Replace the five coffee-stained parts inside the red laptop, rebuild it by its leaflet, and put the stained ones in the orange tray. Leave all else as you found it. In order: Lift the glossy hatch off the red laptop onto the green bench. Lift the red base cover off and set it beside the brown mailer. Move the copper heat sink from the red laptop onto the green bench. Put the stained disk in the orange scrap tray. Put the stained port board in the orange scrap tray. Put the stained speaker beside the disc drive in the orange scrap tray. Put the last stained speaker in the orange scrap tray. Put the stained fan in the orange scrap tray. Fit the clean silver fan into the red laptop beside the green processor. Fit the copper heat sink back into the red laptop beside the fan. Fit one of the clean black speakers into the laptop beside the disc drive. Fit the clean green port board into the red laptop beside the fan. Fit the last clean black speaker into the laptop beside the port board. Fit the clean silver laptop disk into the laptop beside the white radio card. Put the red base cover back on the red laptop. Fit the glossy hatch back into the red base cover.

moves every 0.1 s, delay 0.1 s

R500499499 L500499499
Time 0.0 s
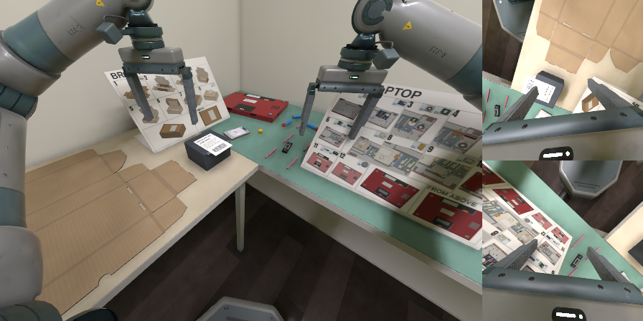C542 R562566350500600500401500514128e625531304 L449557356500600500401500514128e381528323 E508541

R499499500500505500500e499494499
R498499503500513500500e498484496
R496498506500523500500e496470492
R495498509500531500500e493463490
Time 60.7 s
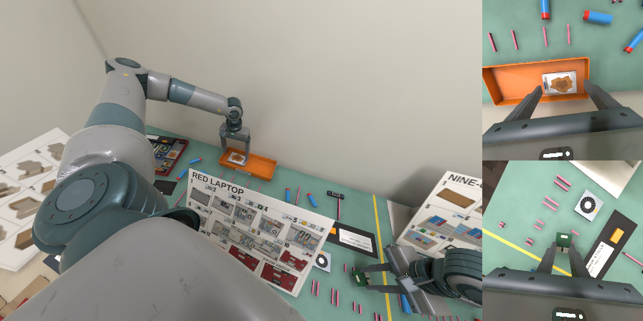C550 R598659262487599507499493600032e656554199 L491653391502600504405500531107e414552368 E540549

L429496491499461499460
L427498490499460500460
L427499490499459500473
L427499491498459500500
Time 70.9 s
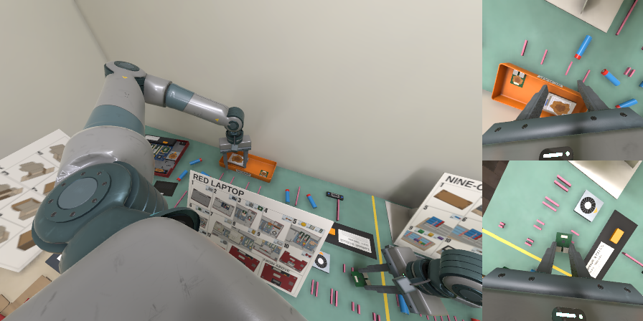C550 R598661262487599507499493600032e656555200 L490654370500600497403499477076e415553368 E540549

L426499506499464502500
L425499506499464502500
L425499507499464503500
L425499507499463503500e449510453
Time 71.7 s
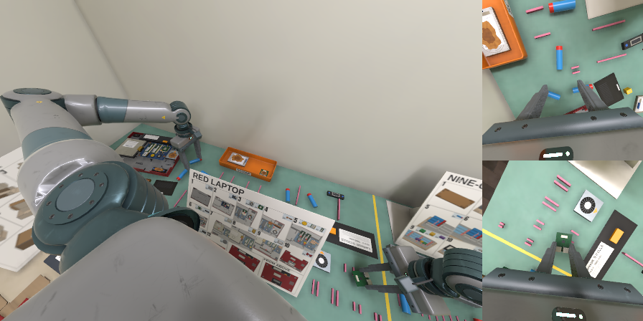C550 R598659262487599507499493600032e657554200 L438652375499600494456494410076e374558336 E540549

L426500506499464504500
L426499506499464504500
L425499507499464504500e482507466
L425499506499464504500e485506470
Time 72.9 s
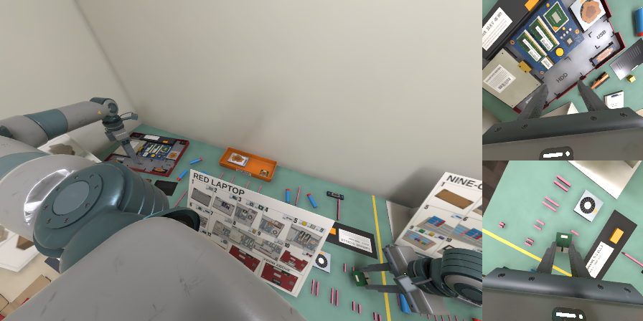C550 R599660262487599507499493600032e657554200 L361653383499599487576493436076e358564309 E540549

L429505507500466506500e510501522
L441509506500470506500e512502525
L456511505500477505500e513502524
L475508503501487504500e508502517
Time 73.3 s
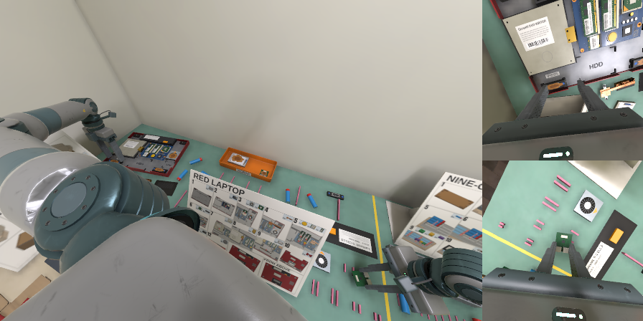C550 R599660262487599507499493600032e657554200 L338656385499599486596497471076e361565315 E540549

L489503502501494502500e504502508
hold
L499499499
hold
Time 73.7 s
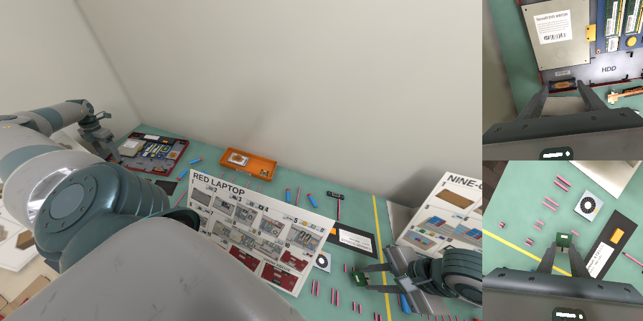C550 R599659262487599507499493600032e657554200 L333657385498599486598499479076e363565319 E540549

hold
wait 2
L502498499
hold
hold
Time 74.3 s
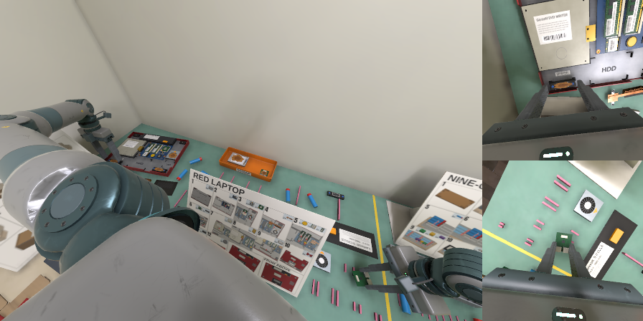C550 R599659262487599507499493600032e657554200 L333657385498599486598499479076e363565319 E540549

hold
L499507497500500501500
L499514496500499501500
L499514496
hold
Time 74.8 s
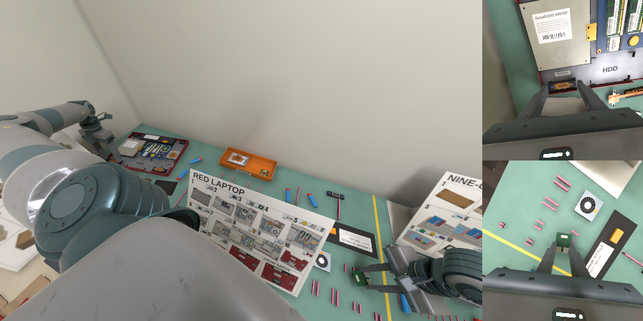C550 R599659262487599507499493600032e657554200 L333659385497599486598500479076e363565319 E540549

hold
hold
L500499498501500500460
L500499499501500500460
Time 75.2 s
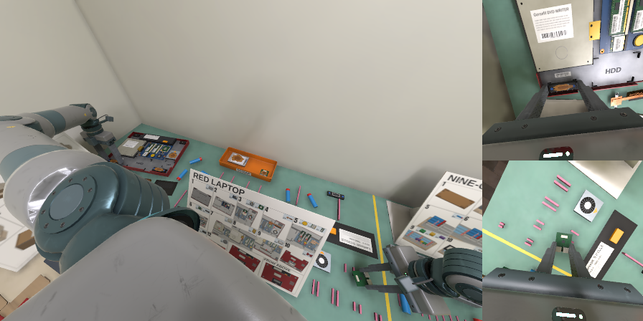C550 R599659262487599507499493600032e657554200 L333662385497599486598500479076e363566319 E540549

L500499499500500500460
L500499499500500501490
L501498499500500501490
L500495499500500500490
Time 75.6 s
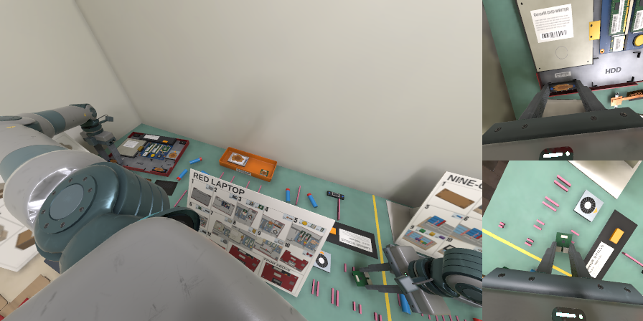C550 R599659262487599507499493600032e657554200 L333662385497599486598500480069e363566319 E540549

L500491498
L500484498
L501480498
L500484498
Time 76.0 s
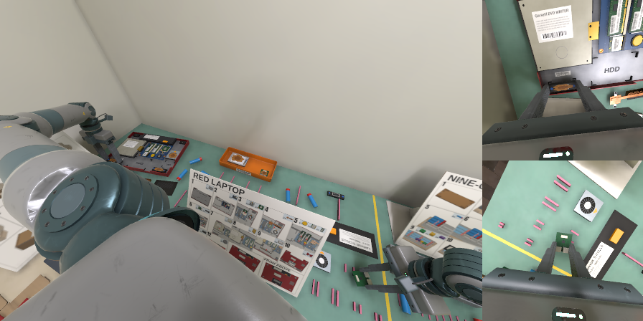C550 R599659262487599507499493600032e657554200 L333659385497599486598500479069e363565318 E540549

hold
hold
hold
L511492499501508499500
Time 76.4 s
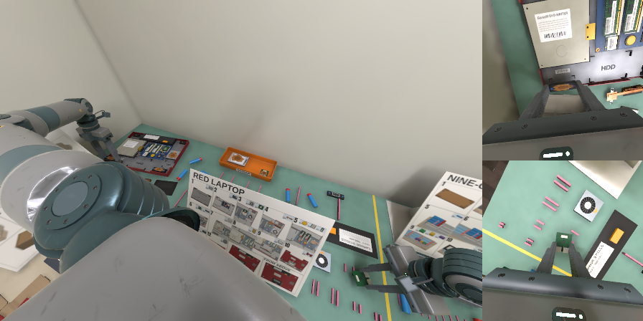C550 R599659262487599507499493600032e657554200 L333656385497599486598500480069e362564317 E540549

L524486498501517498500e492500484
L540483497502527496500
L553486497502533495500
L561491497502537494500
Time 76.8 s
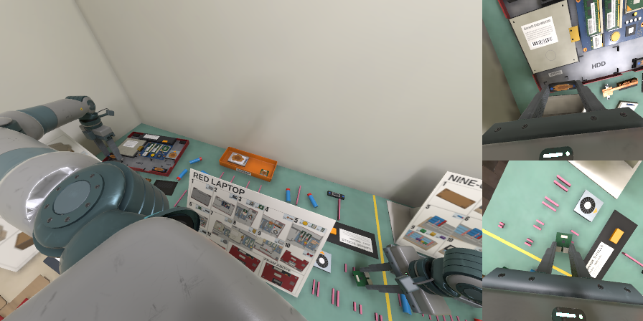C550 R599658262487599507499493600032e657554200 L340652384496599488593499463069e360563312 E540549

L564496497502538494500e496500490
L565498497502538494500e498502494
L566499497502539494500e500504499
L566499496502539495500
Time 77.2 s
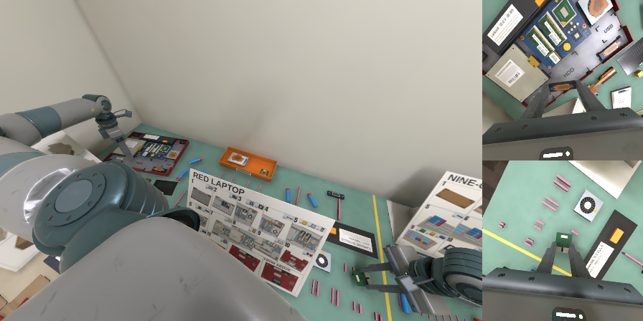C550 R599659262487599507499493600032e657554200 L361650384497600492568496427069e357563307 E540549

L566499496502539495500
L566499497503539496500
L565499497503539496500e506499515
L565499497503539497500e507499517
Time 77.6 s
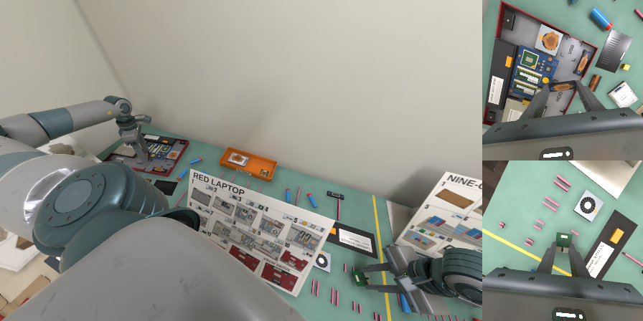C550 R599659262487599507499493600032e657554200 L384651384499600495527496404069e358562309 E540549

L565499497503539497500e509500520
L565499497503539497500e511498524
L565499496503539498500e513496527
L565499496503539498500e516495531
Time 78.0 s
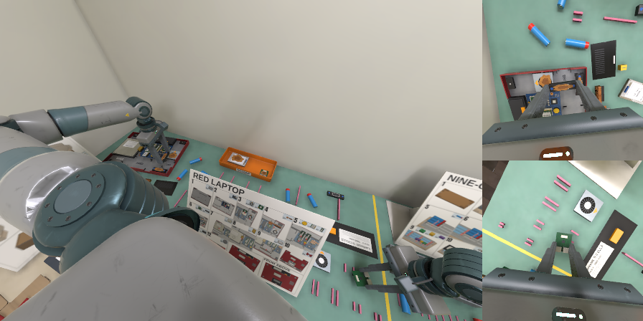C550 R599659262487599507499493600032e657554200 L406651383500600499479499402069e361562315 E540549

L565498496503539499500e519493535
L565498497504538499500e522495536
L565498497504538499500
L565498497504539500500
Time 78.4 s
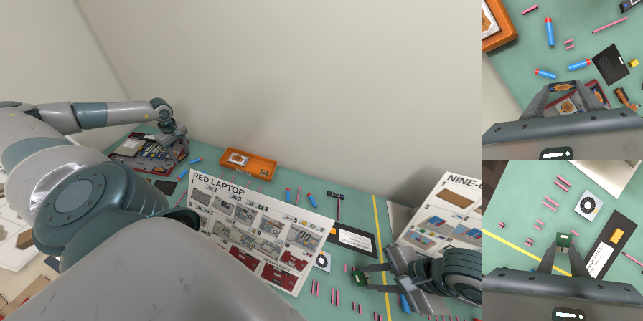C550 R598659262487599507499493600032e657554200 L428651383502600502437503422069e366560326 E540549

L565499496504539500500
L565499496504539501500
L565499496504539501500
L564498497505539501500
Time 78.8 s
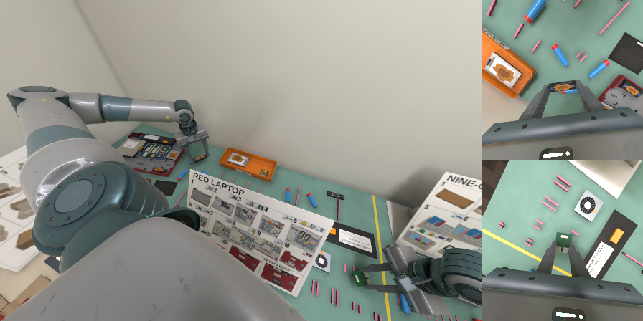C550 R598659262487599507499493600032e657554200 L451651382503600506409505459069e377557341 E540549

L564499497505538501500
L564501497505538502500
L563503496505537503500e555494540
L553506496504532502500e550496533
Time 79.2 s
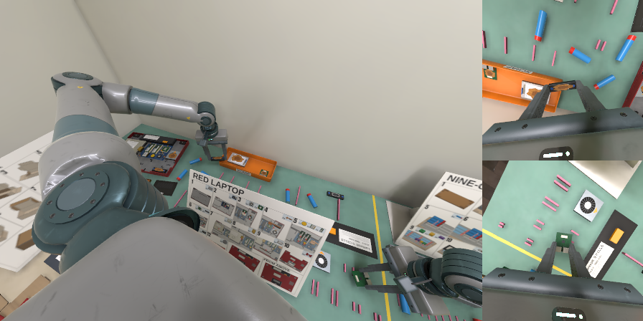C550 R598659262487599507499493600032e657554200 L473651382505599510400504505069e393555355 E540549

L539508497503525502500e539497523
L522506498502515501500e523499513
hold
hold
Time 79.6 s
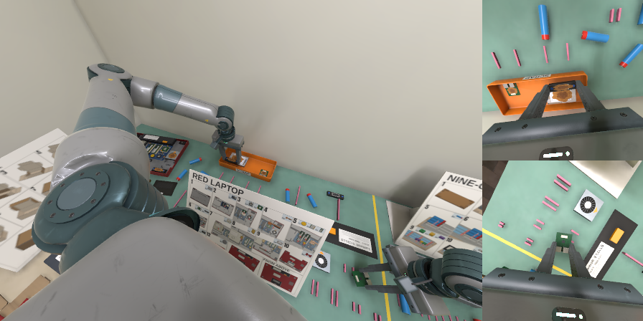C550 R598659262487599507499493600032e656554200 L488654381505599512407500537069e406554364 E540549

hold
hold
L500499499500500500500
hold
hold
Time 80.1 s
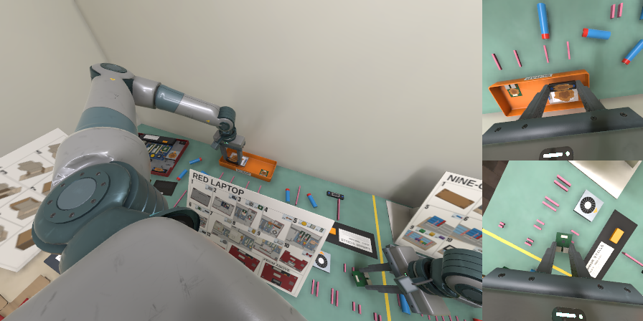C550 R598659262487599507499493600032e656554200 L489654381506599512408500539069e407554364 E540549

L499499499
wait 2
L499506499
L498513499
L498518500
L499518500501500500500
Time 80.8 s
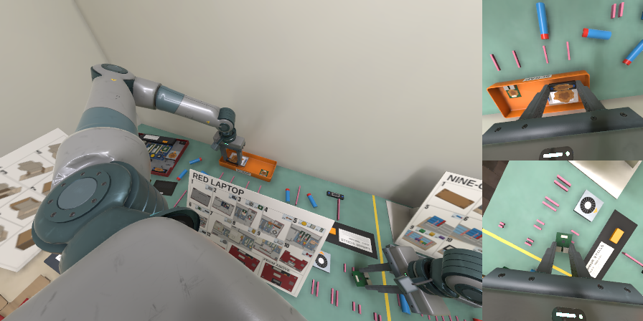C550 R598659262487599507499493600032e656554200 L489656381505599512408500539069e408554365 E540549

L499516499
L499513499501500500514
L500508499500500500506
L500503499
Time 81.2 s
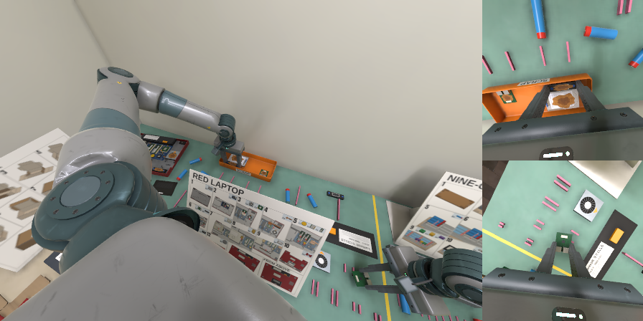C550 R598659262487599507499493600032e656554200 L488662381505599513408500539077e409557365 E540549

hold
hold
hold
L500491499
L500483499
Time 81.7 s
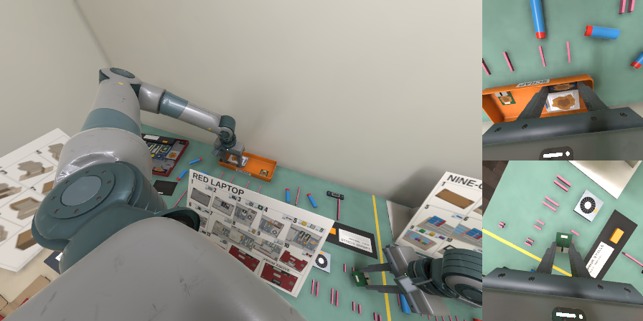C550 R598659262487599507499493600032e656554200 L488663381505599513408500539075e410557366 E540549

L500477499
L496477499
L477480497499499500500
L456483495498497500500
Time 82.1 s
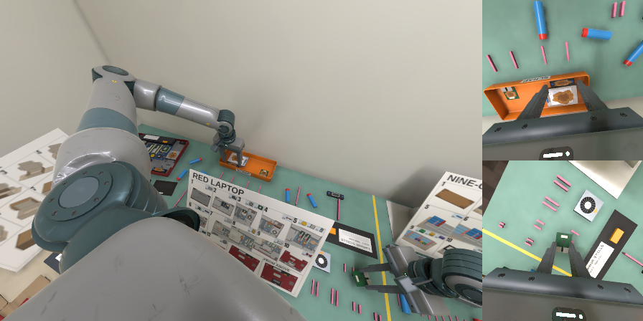C550 R598659262487599507499493600032e656554200 L488656381505599513408500539075e407555364 E540549

L439489492498496501500
L433494491497496501504
L431497492497496501500
L431499492497496501497
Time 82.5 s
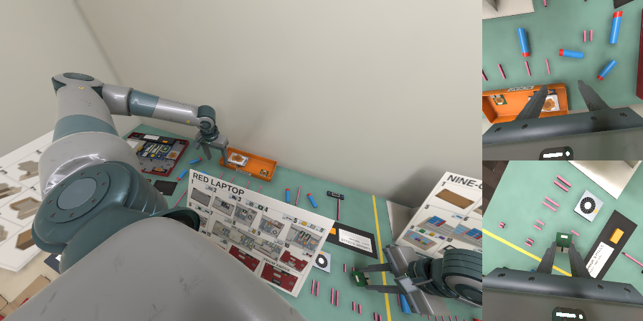C550 R598659262487599507499493600032e657554200 L468653379504599510406501535079e390555353 E540549

L431499492497496501500
L431499491497496501500e457511447
L431499492497496502500
L432500491497496502500
